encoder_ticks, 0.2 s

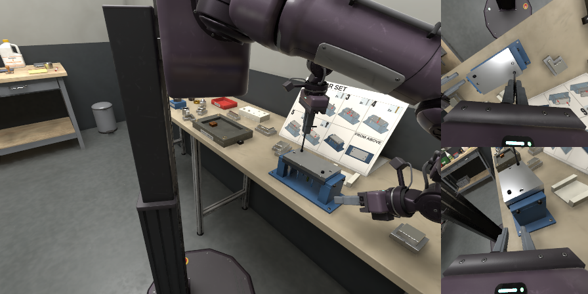R joints 68 42 -111 68 -52 52 -161, 407 -165 68, -40 72 -57, 92 28 -28, 26. L joints 127 0 -143 117 -29 15 -172, 382 49 188, 0 0 -100, 15 99 0, 5. Torso joints 916. Base. Camera -7 -592 510, 13 86 -49, 99 -15 1
2826,2527,785,2827,1461,2645,221,26,3495,2050,417,3374,1714,2216,86,5,916,0,0,2048

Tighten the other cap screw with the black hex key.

2826,2528,785,2827,1461,2645,221,26,3500,2056,420,3380,1712,2212,96,4,916,0,0,2048
